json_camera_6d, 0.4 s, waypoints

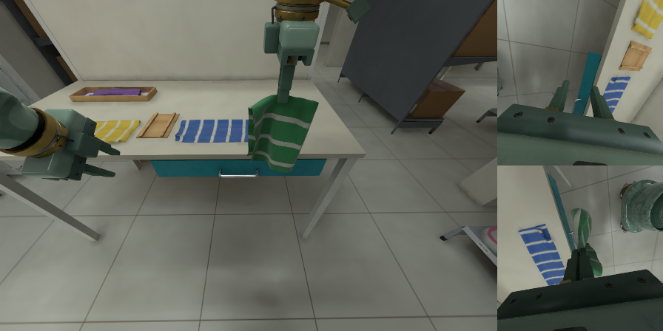R 70 -145 345, -1 65 76, 1 76 -65, 3. L -309 -7 372, 0 28 96, 0 -96 28, 40. Base. Head 0 46. Camera 1190, 0 -70 -72
{"right": {"position": [0.070, -0.145, 0.345], "rotation": [1.000, -0.001, 0.009, 0.007, 0.760, -0.649], "gripper": 0.003}, "left": {"position": [-0.309, -0.007, 0.372], "rotation": [-1.000, -0.004, 0.004, 0.005, -0.960, 0.281], "gripper": 0.040}, "base": [0.000, 0.000, 0.000], "head": [-0.001, 0.797]}

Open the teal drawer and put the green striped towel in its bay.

{"right": {"position": [0.123, -0.142, 0.343], "rotation": [1.000, -0.009, 0.006, 0.010, 0.760, -0.650], "gripper": 0.000}, "left": {"position": [-0.252, -0.005, 0.397], "rotation": [-1.000, 0.004, -0.004, -0.005, -0.963, 0.270], "gripper": 0.040}, "base": [0.000, 0.000, 0.000], "head": [-0.001, 0.797]}
